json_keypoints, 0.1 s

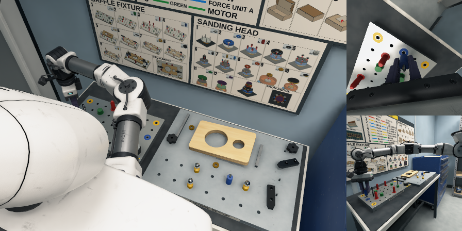R 674 471 82, 0 0 -100, 70 71 0, 19. Base. Camera 97 -208 887, 62 27 -74, 39 -92 0
{"arm": {"points": [674.5, 471.3, 201.8, 660.7, 457.6, 81.8, 688.2, 485.4, 81.8]}, "base": [0.0, 0.0, 0.000]}

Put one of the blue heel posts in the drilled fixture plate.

{"arm": {"points": [673.9, 470.0, 190.8, 664.0, 460.2, 70.8, 683.8, 480.2, 70.8]}}
